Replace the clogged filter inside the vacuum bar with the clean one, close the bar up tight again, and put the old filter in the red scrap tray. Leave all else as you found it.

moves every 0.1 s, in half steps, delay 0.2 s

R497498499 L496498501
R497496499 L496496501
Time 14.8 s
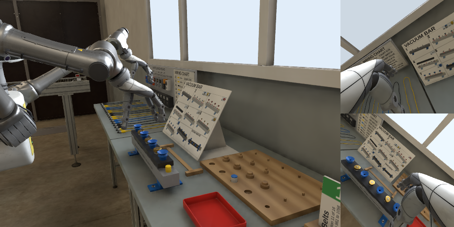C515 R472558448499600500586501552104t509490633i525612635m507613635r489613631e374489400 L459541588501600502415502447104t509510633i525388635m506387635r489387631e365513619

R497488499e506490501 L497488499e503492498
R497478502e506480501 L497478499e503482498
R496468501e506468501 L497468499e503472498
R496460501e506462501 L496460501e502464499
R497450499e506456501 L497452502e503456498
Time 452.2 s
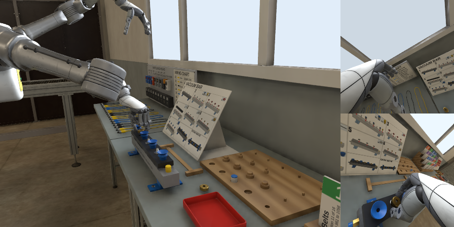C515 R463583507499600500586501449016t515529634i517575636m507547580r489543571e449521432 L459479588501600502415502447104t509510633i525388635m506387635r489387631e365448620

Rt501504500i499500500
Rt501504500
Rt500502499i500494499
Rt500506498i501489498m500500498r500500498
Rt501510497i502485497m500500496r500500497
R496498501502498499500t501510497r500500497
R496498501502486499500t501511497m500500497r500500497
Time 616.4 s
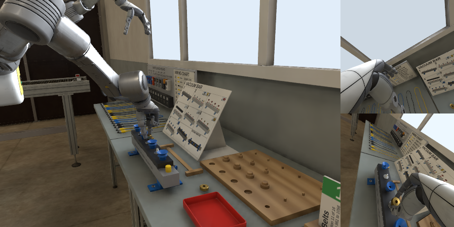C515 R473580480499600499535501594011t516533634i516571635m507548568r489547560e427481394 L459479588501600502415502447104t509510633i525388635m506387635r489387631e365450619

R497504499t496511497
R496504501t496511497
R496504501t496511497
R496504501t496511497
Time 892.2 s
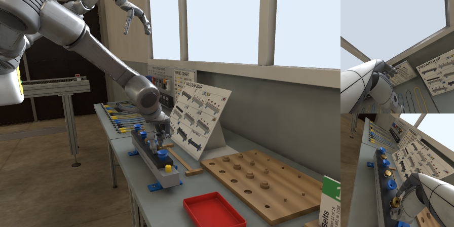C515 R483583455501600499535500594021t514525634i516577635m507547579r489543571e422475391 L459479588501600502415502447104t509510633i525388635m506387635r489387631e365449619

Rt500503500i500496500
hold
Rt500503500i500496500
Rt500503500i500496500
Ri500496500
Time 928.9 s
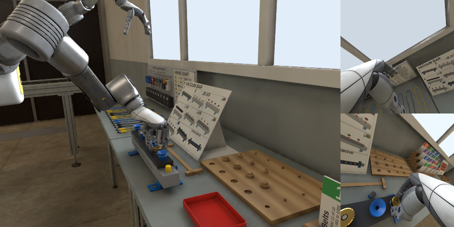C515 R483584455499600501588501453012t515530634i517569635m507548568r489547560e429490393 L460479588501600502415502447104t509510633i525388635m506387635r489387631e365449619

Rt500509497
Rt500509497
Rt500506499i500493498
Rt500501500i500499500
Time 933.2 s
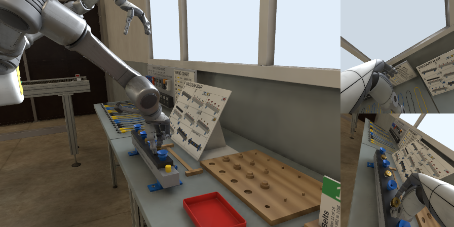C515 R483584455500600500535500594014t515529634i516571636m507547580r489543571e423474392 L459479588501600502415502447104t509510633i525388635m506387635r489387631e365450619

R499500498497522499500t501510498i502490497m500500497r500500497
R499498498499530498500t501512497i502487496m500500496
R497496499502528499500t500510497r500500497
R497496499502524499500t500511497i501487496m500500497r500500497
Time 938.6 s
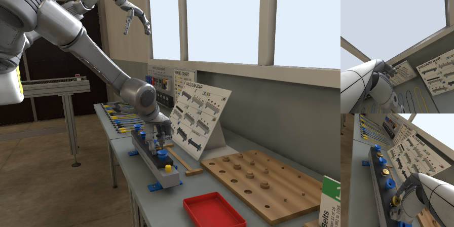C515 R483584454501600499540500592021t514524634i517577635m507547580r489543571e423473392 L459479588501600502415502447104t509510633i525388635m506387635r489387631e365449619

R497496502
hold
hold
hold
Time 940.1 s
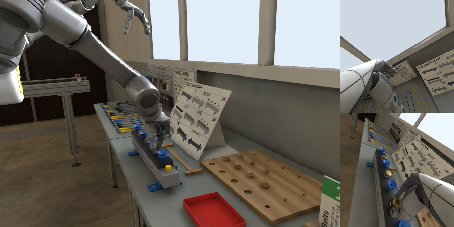C515 R483584455500600500535500594013t515529634i516570636m507547580r489543571e423474392 L459479588501600502415502447104t509510633i525388635m506387635r489387631e365449619

Rt501511498m500500496r500500497
R497498499497512499500t501510498i502489497m500500497r500500497
R498498497497526499500t500510497m500500497r500500497
R499498498499530498500t500510498i501489497m500500497r500500497
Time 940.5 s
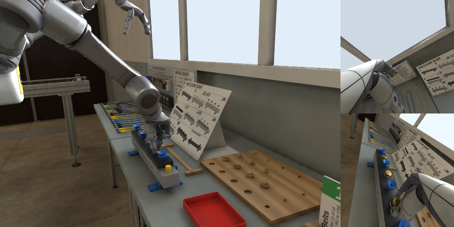C515 R483584455500600499538501592012t515531634i517570635m507547575r489543567e423474392 L459479588501600502415502447104t509510633i525388635m506387635r489387631e365449619

R497498499501526497500t500509498m500500497r500501497
R497496502502524499500t500509498i501488497m500500497r500501497
R497496502502522499500t500509498m500500497r500501497
R496498501502522499500t500510498m500501498r500501498
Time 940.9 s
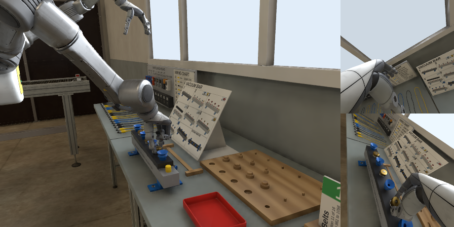C515 R483584455500600498555502583011t515531634i517569635m507547571r489544563e421474390 L459479588501600502415502447104t509510633i525388635m506387635r489387631e365449619

R494498502502524499500t500510497m500501498
R493498500502534499500t500510497m500501499r500502499
R494498499502548499500t500510497
R496498501502558499500t500510498i501489497
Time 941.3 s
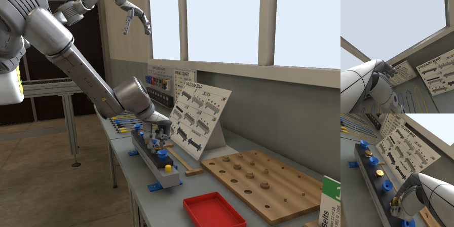C515 R483584455500600498569502572012t515530634i517569635m507548568r489546561e419476388 L459479588501600502415502447104t509510633i525388635m506387635r489387631e365449619

R497498502502572499500t500509498
R497498502502586499500t500509498
R497498502500594500500t500510498
R497498502500592500500t500510498
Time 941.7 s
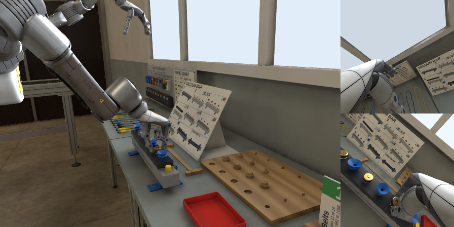C515 R483584455499600500595501530012t515531634i516569635m507548568r489547560e419479387 L459479588501600502415502447104t509510633i525388635m506387635r489387631e365449619

R496498501497586499500t500510498e541546525
R496496501497578499500t500510497
R497498502497564499500t500510497
R497498502497548499500t500510497
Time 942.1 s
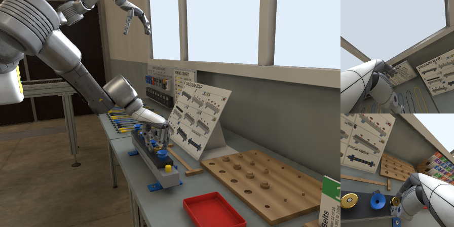C515 R483584455499600501596501470012t515531634i516569635m507548568r489547560e426487391 L459479588501600502415502447104t509510633i525388635m506387635r489387631e365449619

R496496501497528499500t500510498
Rt500509498
Rt500510498
Rt500510497
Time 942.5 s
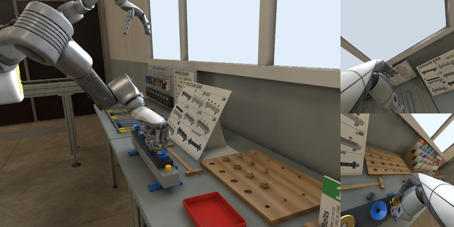C515 R483584455499600500586500450012t515531634i516569635m507548568r489547560e429491394 L459479588501600502415502447104t509510633i525388635m506387635r489387631e365449619

Rt500509498i502490497
Rt500504499i501495499
Rt500499500i499500500
Ri499500500
Rt500499500i500501500
Rt500499500
Rt499498500i500502500
Rt499495500i500506499m500500502r500499502
Rt499496500m500499506r500498505
Ri500503500m499498508r500497507
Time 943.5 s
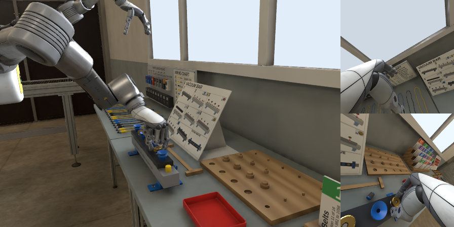C515 R483584455499600500586500450017t515527634i516574636m507548568r489547561e429492394 L459479588501600502415502447104t509510633i525388635m506387635r489387631e365449619

Rm499499508r500498507
R498498501500492500500m499500506r500499506
R497498499500476500500m500500502
R497498499500458500500m500501502
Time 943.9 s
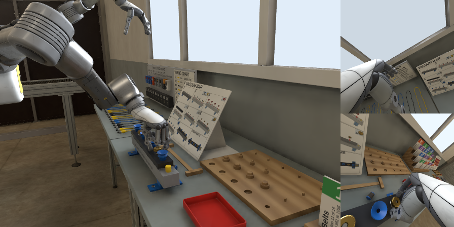C515 R483584455499600500587500451021t514525634i516577636m507546578r489543569e429491394 L459479588501600502415502447104t509510633i525388635m506387635r489387631e365449619

R497498499500442500500
R497498499502426499500
R497496499502416499500m500500501
R496496498502408499500
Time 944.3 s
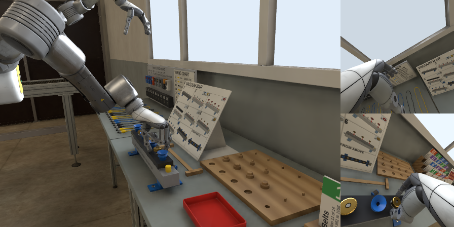C515 R483584455499600499599501488021t514525634i516577636m507547579r489544571e424485390 L459479588501600502415502447104t509510633i525388635m506387635r489387631e365449619

R496498498503404501500
R496498498501412502500
R497496499503426501500
R498496501503434501500
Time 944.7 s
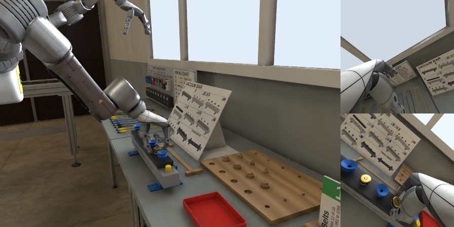C515 R483584455500600498587501550021t514525634i516577636m507547580r489544571e419478387 L459479588501600502415502447104t509510633i525388635m506387635r489387631e365449619

R499496498503448501500
R500494500502464499500
R497496499500476500500
R497498499499478498500e513490515
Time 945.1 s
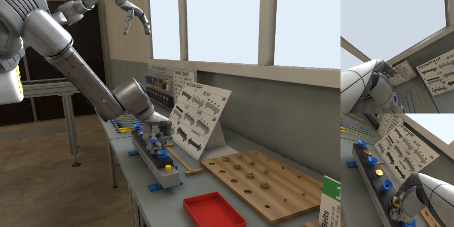C515 R483584455500600500563500578021t514525634i516577636m507547580r489544571e420475388 L459479588501600502415502447104t509510633i525388635m506387635r489387631e365449619

R497498499497478499500
R493500500498476501500
R492496503498470501500
R493496505498468501500
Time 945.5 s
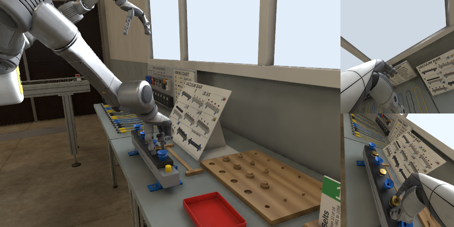C515 R484584454500600500550500587021t514525634i516577636m507547580r489544571e422473391 L459479588501600502415502447104t509510633i525388635m506387635r489387631e365449619

R495496506498476501500
hold
hold
R498496501500500500500
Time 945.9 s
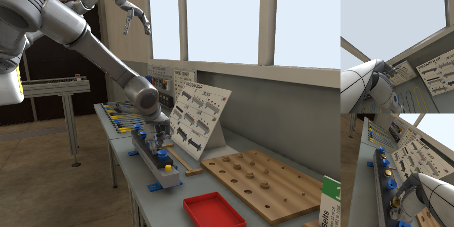C515 R483584455500600499535501594021t514525634i516577636m507547580r489544571e423474392 L459479588501600502415502447104t509510633i525388635m506387635r489387631e365449619

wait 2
Rt500501500i500498500
R496498501t501505500i500494500
hold
Rt501504500i500494500
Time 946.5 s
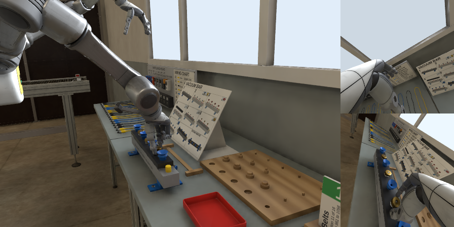C515 R483584455500600499535501594020t514525634i516576636m507547580r489544571e424474392 L459479588501600502415502447104t509510633i525388635m506387635r489387631e365449619

Rt500504500i500494500
Ri500498499
Rt500501500i500496499
Rt500505499i501492498m500500499r500500499
Rt501510497i502487497m500500496r500500497
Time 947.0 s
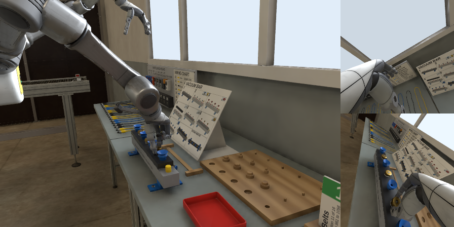C515 R483584455500600499535501594013t515530634i516571636m507547580r489544571e423474392 L459479588501600502415502447104t509510633i525388635m506387635r489387631e365449619

Rt501511497i502487496
Rt501512497i502486496m500500496r500500497
R497498499500512500500t501511497m500500497r500500497
R499498498500526500500t501511497m500500497r500500497
R499498498499530498500t501511497m500500497r500500497
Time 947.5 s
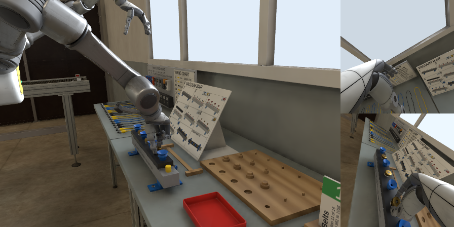C515 R483584455500600499536501593012t515531634i517570636m507547576r489544567e423474392 L459479588501600502415502447104t509510633i525388635m506387635r489387631e365449619

R498496501499526498500t501511498m500500497r500501497
R497496502502524499500t500511498m500500497r500501497
R497496502502522499500t501511497m500500497r500501497
R494498502502522499500t501512497i501489497m500500497r500501498
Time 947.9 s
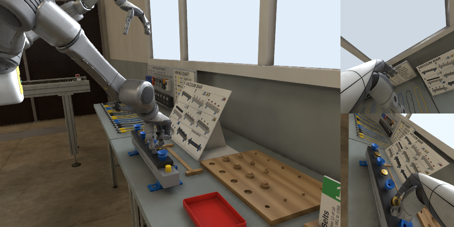C515 R483584455500600498553502585011t515530634i517569635m507547572r489544563e421474390 L459479588501600502415502447104t509510633i525388635m506387635r489387631e365449619

R494498502502522499500t501512497m500501498
R493498500502532499500t501513497m500501498r500502499
R494498502502548499500t501512497m500501499
R496498501502560499500t501512497i502488497
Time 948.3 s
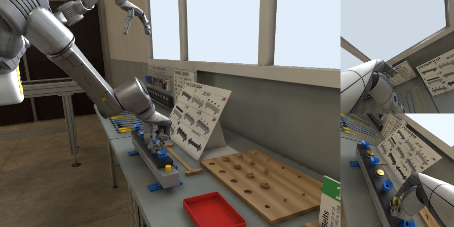C515 R483584455500600499566501575012t515530634i516569635m507548568r489545561e419476388 L460479588501600502415502447104t509510633i525388635m506387635r489387631e365449619

R497496502502574499500t501511497
R497496502500586500500t501511497
R497498502500592500500t501511497
R495498503500592500500t501512497
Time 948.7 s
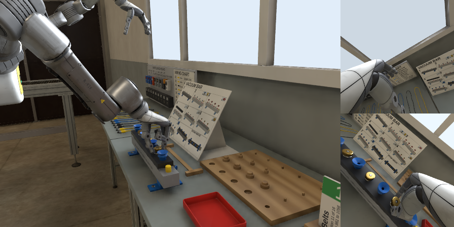C515 R483584455500600499592500538012t515531634i517569636m507548568r489547560e419479387 L459479588501600502415502447104t509510633i525388635m506387635r489387631e365449619

R494498502500586500500t501512497e540546526
R495496503498578501500t501512497
R495496503496564501500t501512497
R495498503496548501500t501512497
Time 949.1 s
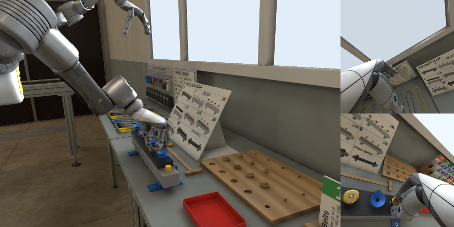C515 R483584455500600501597501477012t515531634i517569636m507548568r489547560e425487391 L459479588501600502415502447104t509510633i525388635m506387635r489387631e365449619

R494498502498528501500t501512497
R494498502498512501500t501512497
Rt501512497
Rt501511497
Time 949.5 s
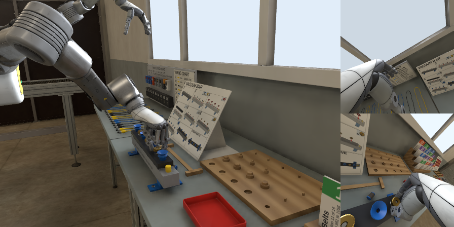C515 R483584455500600501586501449012t515531634i517569636m507548568r489547560e429491394 L459479588501600502415502447104t509510633i525388635m506387635r489387631e365449619

Rt500510497i501489497
Rt500505499i500495499
R497496502t500499500i501500500
Ri501500500
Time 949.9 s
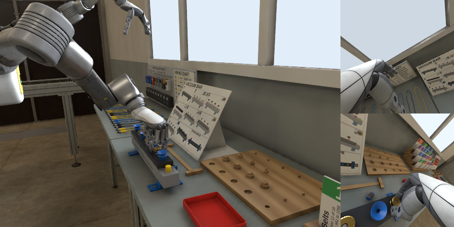C515 R483584455500600500586500449012t515531634i516569636m507548568r489547560e429492394 L459479588501600502415502447104t509510633i525388635m506387635r489387631e365449619

Rt500499500i500500499
Rt500499500i500500499
Rt500498500i500501500
Rt499495500i500506500m500499502r500499502
Rt499495500i500507500m500499506r500498505
Rt500497500i500504500m500498508r500499506
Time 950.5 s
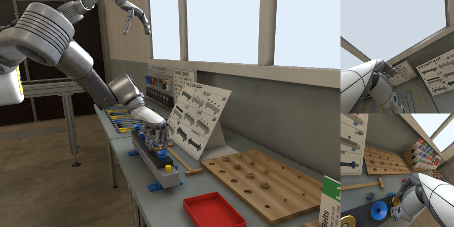C515 R483584455499600500586500449016t515528634i517572636m507548568r489547560e429492394 L459479588501600502415502447104t509510633i525388635m506387635r489387631e365449619

Rm500499508r500499506
R497498499500490500500m500500506r500499505
R498498501500476500500r500498504
R497498499500458500500r500499503
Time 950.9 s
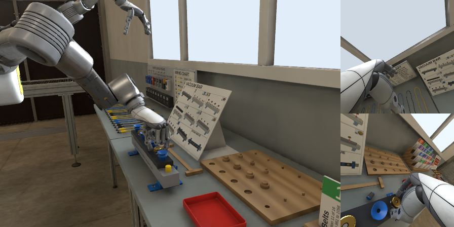C515 R483584455499600500586501450021t514525634i517578636m507546577r489545567e429491394 L459479588501600502415502447104t509510633i525388635m506387635r489387631e365449619

R497496499500442500500m500500501
R497498499502426499500
R497498499502416499500
R496498498502408499500
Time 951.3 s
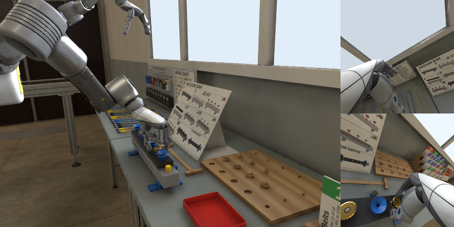C515 R483584455499600499598501480021t514525634i517578636m507547579r489544571e424485390 L459479588501600502415502447104t509510633i525388635m506387635r489387631e365449619

R496496498503404501500
R496496498501412502500
R498496497503426501500
R499498498503436501500
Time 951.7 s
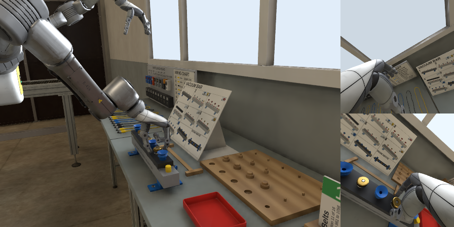C515 R483584455500600498590501543021t514525634i517578636m507547579r489544571e418478387 L459479588501600502415502447104t509510633i525388635m506387635r489387631e365449619

R499496498502450499500
R500496500502464499500
R497498499500474500500
R497498499499476498500
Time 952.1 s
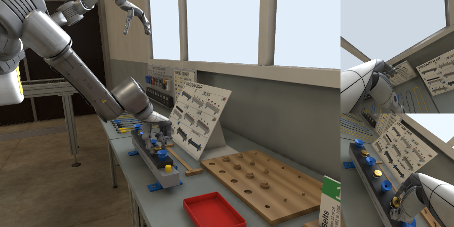C515 R483584455500600499565501576021t514525634i517578636m507547579r489544571e419476388 L459479588501600502415502447104t509510633i525388635m506387635r489387631e365449619

R494500499497476499500
R493500500498476501500
R492498503498472501500
R493496505498468501500
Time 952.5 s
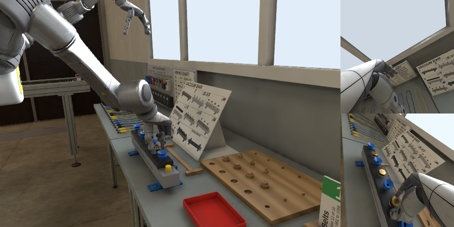C515 R484584454501600500551500586021t514525634i517578636m507547579r489544571e421474391 L459479588501600502415502447104t509510633i525388635m506387635r489387631e365449619

R493498505498476501500
hold
hold
hold
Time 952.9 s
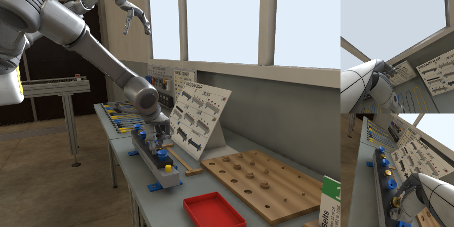C515 R483584455501600499535500594021t514525634i517578636m507547579r489544571e423474392 L459479588501600502415502447104t509510633i525388635m506387635r489387631e365449619

Rt500503500i499495499
Rt501505500i500493499
Ri500494500
R497496502t501504500i500496500
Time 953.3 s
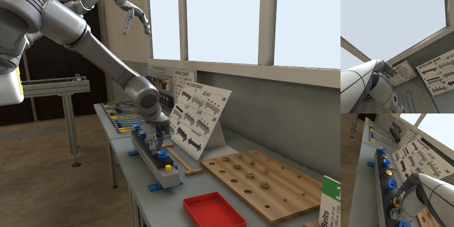C515 R483584455500600499535501594017t515527634i516574635m507547579r489544571e423474392 L459479588501600502415502447104t509510633i525388635m506387635r489387631e365449619

Rt501504500i500496500
Rt500501500i500498500
Rt500505499i501494499m500500499r500500499
Rt500509497i501490497m500500497r500500497
R497498499500506500500t501511497i502489497m500500496
R499498498500520500500t501512497i502488497r500500497
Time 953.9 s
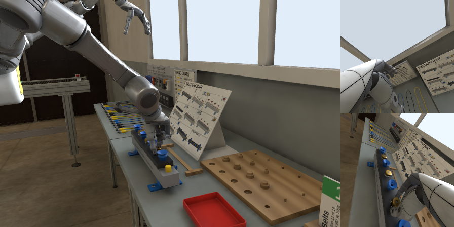C515 R483584455500600499535501594013t515530634i517570636m507547579r489544571e423474392 L459479588501600502415502447104t509510633i525388635m506387635r489387631e365449619

R501498497499528498500t501512497m500500497r500500497
R497498499499528498500t501511498m500500497r500500497
R497496499502526499500t501511498m500500497r500500497
R498496501502524499500t501511498m500500497r500501497
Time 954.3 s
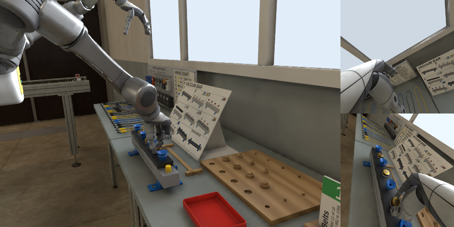C515 R483584455500600498548501588011t515531634i517570636m507547575r489544566e422474391 L459479588501600502415502447104t509510633i525388635m506387635r489387631e365449619

R497498502502522499500t501511497m500500497r500501497
R494498502502522499500
R494498502502526499500t501512497m500501497r500501498
R496498501500542500500
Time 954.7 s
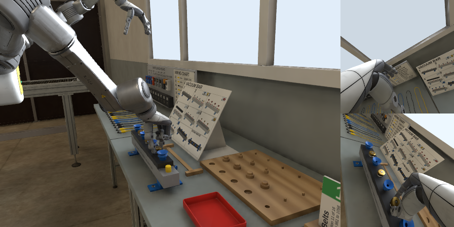C515 R483584455500600499562501579011t515530634i517569636m507547571r489545563e419476388 L459479588501600502415502447104t509510633i525388635m506387635r489387631e365449619

R496498501502556499500
R496498501502568499500t501511497m500501499r500501499
R497498502502580499500
R497498502500590500500
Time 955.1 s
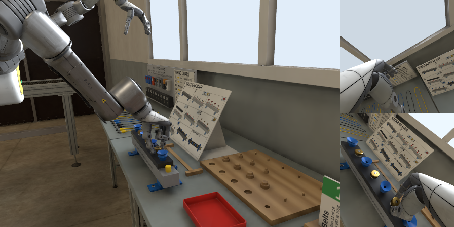C515 R483584455500600499583501556011t515531634i517569636m507548568r489546561e418478387 L459479588501600502415502447104t509510633i525388635m506387635r489387631e365449619

R497498502500594500500
R495498503497590499500
R495498503497582499500e544548528
R494498502498568501500
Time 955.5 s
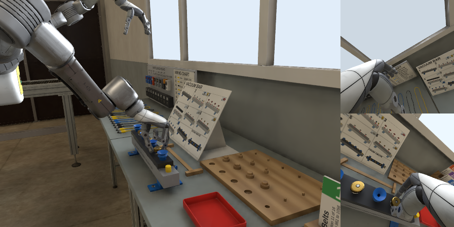C515 R483584455499600501600501496012t515531634i517569636m507549568r489546560e423485389 L459479588501600502415502447104t509510633i525388635m506387635r489387631e365449619

R496498501498552501500
R496498501497536502500
R497498502496520501500
hold
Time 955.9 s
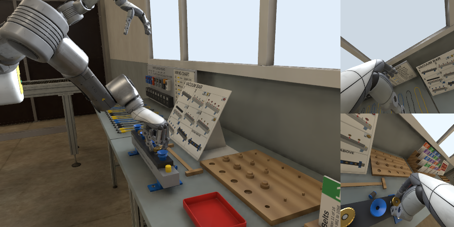C515 R483584455500600501589501454012t515531634i517569636m507549568r489546560e429491393 L459479588501600502415502447104t509510633i525388635m506387635r489387631e365449619

R496498501498500501500
hold
hold
Rt501507498i500493498
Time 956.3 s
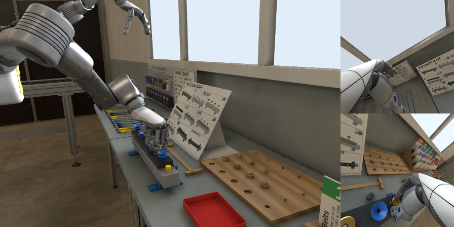C515 R483584455499600500586500449012t515531634i517569636m507549568r489546560e429492394 L459479588501600502415502447104t509510633i525388635m506387635r489387631e365449619

Rt500501500i500499500
Rt500499500i500501500
hold
Rt500499500i500501500
Rt500499500
Rt499496500i500504500
Rt499495500i500506500m500499505r500498504
Rm500498508r500499506
Rt500498500i500502500m499499509r500499507
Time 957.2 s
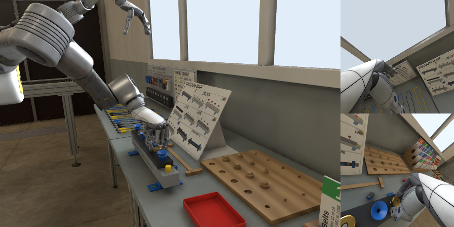C515 R483584455499600500586501449018t515527634i517574636m507549568r489546560e429492394 L459479588501600502415502447104t509510633i525388635m506387635r489387631e365449619

Rm499500506r500499506
Ri499499499m500500504r500499505
R498498501500496500500r500499503
R498498501500482500500m500500502
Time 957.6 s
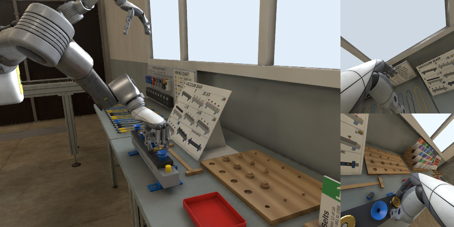C515 R483584455499600500586501449022t514524634i517577636m507547578r489544569e429492394 L459479588501600502415502447104t509510633i525388635m506387635r489387631e365449619

R497498499500466500500
R496496498502448499500
R497494499502432499500
R497496499502418499500
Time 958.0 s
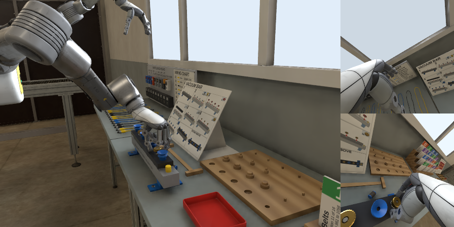C515 R483584455499600499593501464021t514524634i516577635m507547580r489544571e426489391 L459479588501600502415502447104t509510633i525388635m506387635r489387631e365449619

R497496499502410499500
R497496499502406499500
R497496499503408501500
R496496498503420501500
